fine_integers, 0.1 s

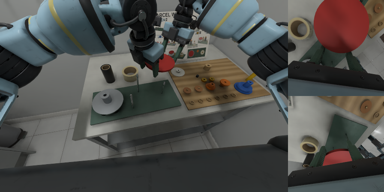R 604 -152 183, -15 21 -97, -76 -65 -3, 61. L 517 -51 187, 19 -18 -96, -76 -65 -2, 61. Base. Head -5 54. Camera 205 -6 441, 58 -5 -81, -8 -100 0
60443,-15167,18254,-27217,12387,3377,6104,51681,-5150,18717,27518,-12652,3847,6059,0,0,0,-805,9491

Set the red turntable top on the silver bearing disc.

60176,-14659,18262,-27183,12281,3549,6051,51967,-5398,18735,27458,-12616,4012,6003,0,0,0,-804,9488
